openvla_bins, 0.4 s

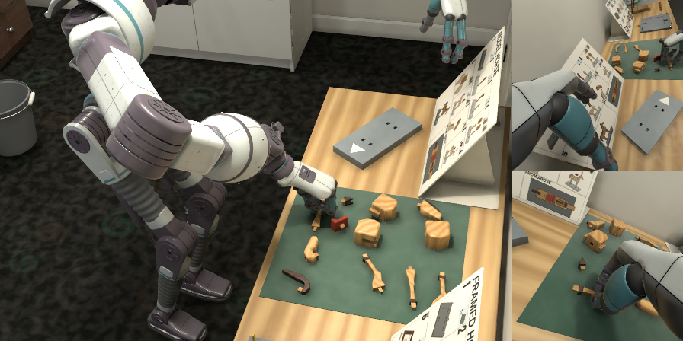R 156 94 1797, 14 63 76, 92 20 -34, 0, tips 21 45 154, 24 71 156, 9 54 93. L 473 -338 1905, -16 74 65, -29 -66 69, 119, tips 21 14 152, 30 -130 154, 6 -130 154. Camera 1290, -7 -75 -66

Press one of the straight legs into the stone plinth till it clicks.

128 128 128 128 128 128 0 129 139 125 130 122 125 128 128 123 128 128 128 128 128 128 255 128 128 128 128 128 128 128 128 128
